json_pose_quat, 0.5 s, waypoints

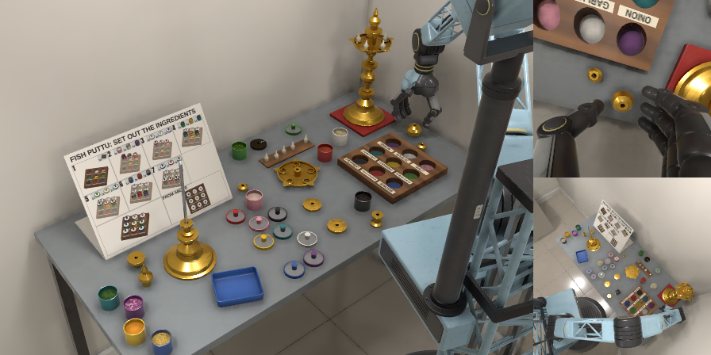R 775 -209 77, -1 1 -100, 85 53 0, 60, tips 0 -42 176, 30 40 178, 0 41 178, -30 40 178. Base. Camera -792 842 1284, 74 -25 -63, -32 -95 0
{"arm": {"position": [0.775, -0.209, 0.077], "rotation": [0.006, -0.484, -0.875, -0.001], "gripper": 0.060, "thumb": [0.000, -0.042, 0.176], "index": [0.030, 0.040, 0.178], "middle": [0.000, 0.041, 0.178], "ring": [-0.030, 0.040, 0.178]}, "base": [0.000, 0.000, 0.000]}

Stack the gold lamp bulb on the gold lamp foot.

{"arm": {"position": [0.784, -0.219, 0.072], "rotation": [0.002, -0.483, -0.875, -0.003], "gripper": 0.061, "thumb": [0.000, -0.043, 0.176], "index": [0.030, 0.041, 0.178]}, "base": [0.001, 0.000, 0.000]}
